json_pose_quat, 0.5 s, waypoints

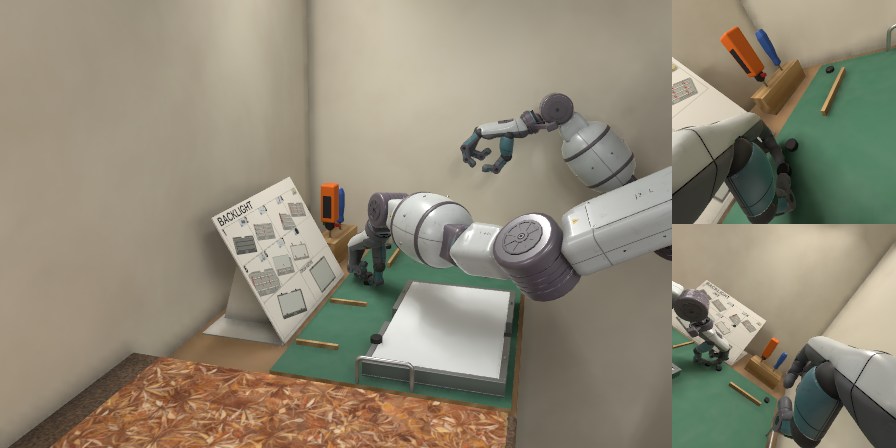R 586 -482 273, 37 3 -93, 92 8 37, 6, tips 24 39 133, 26 77 136, 9 54 93. L 825 -222 15, 0 0 -100, -80 61 0, 7, tips 24 -38 133, 26 -76 135, 8 -54 90. Base. Camera 444 1195 599, 30 -91 -28, -95 -31 -1
{"right": {"position": [0.586, -0.482, 0.273], "rotation": [0.128, 0.665, 0.722, 0.141], "gripper": 0.006, "thumb": [0.024, 0.039, 0.133], "index": [0.026, 0.077, 0.136], "middle": [0.009, 0.054, 0.093]}, "left": {"position": [0.825, -0.222, 0.015], "rotation": [0.000, 0.444, -0.896, 0.001], "gripper": 0.007, "thumb": [0.024, -0.038, 0.133], "index": [0.026, -0.076, 0.135], "middle": [0.008, -0.054, 0.090]}, "base": [0.000, 0.000, 0.000]}

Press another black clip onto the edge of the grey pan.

{"right": {"index": [0.026, 0.076, 0.135], "middle": [0.008, 0.054, 0.093]}, "left": {"position": [0.818, -0.216, 0.049], "rotation": [0.000, 0.428, -0.904, 0.002], "gripper": 0.000, "thumb": [0.025, -0.041, 0.132], "index": [0.027, -0.074, 0.134], "middle": [0.008, -0.054, 0.085]}}
